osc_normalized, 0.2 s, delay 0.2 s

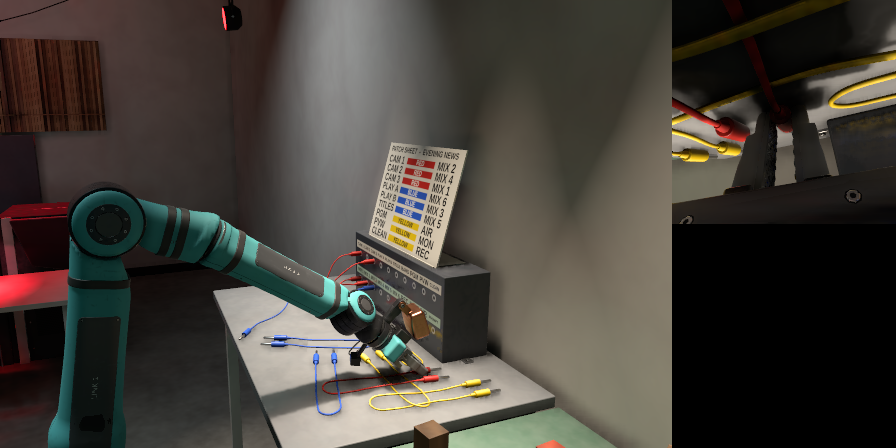R 758 182 16, 73 4 -68, -6 100 0, 14. Camera 390 -941 604, 15 97 -20, 99 -15 -1

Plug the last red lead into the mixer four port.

[0.000, 0.003, 0.050, 0.000, 0.000, 0.000, 1.00]
